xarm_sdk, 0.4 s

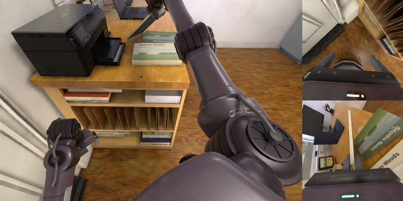R 754 -687 980, 69 -47 -55, -67 -15 -73, 12. L 480 -26 643, 17 1 -98, 1 -100 -1, 110. Head -44 46. Camera 116 -60 1203, 49 -48 -73, -69 -72 0
right.set_servo_cartesian([754.3, -687.1, 980.3, -126.9, -24.6, -106.8])
right.set_gripper_position(92)
left.set_servo_cartesian([480.5, -25.7, 643.5, -179.7, -10.0, 0.3])
left.set_gripper_position(850)
head.move(-44.0, 46.1)

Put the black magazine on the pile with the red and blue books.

right.set_servo_cartesian([752.3, -684.5, 1004.0, -124.3, -24.7, -107.7])
right.set_gripper_position(0)
left.set_servo_cartesian([478.4, -25.9, 643.8, -179.7, -10.1, 0.3])
head.move(-43.9, 46.2)
